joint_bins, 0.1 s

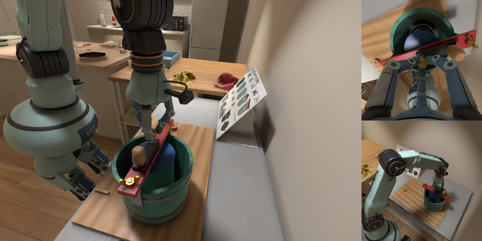R joints 33 20 94 5 59 114, 418 -271 1049, 0 0 -100, -86 -51 0, 13, tips 0 -13 146, 14 8 146, -12 7 145. Torso joints 280. Base. Camera 496 -586 1295, -3 83 -56, 100 6 4

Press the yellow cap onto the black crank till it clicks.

128 128 129 128 127 128 1 128 128 128 128 128 128 128 128 128 128 128 128 128
